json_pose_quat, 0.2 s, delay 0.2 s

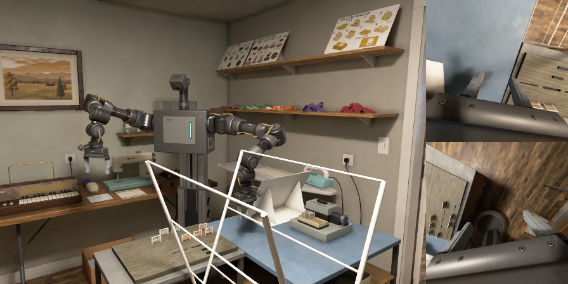R 580 -255 1146, 0 0 -100, 0 -100 0, 110. L 410 475 933, 0 0 -100, 78 -63 0, 56. Base. Camera 1836 760 1502, -94 -30 -14, -30 95 0
{"right": {"position": [0.580, -0.255, 1.146], "rotation": [0.000, 1.000, 0.000, -0.001], "gripper": 0.110}, "left": {"position": [0.410, 0.475, 0.933], "rotation": [0.001, -0.902, -0.432, -0.001], "gripper": 0.056}, "base": [0.000, 0.000, 0.000]}

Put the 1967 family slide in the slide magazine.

{"left": {"position": [0.424, 0.372, 0.933], "rotation": [0.000, -0.902, -0.432, 0.001]}}
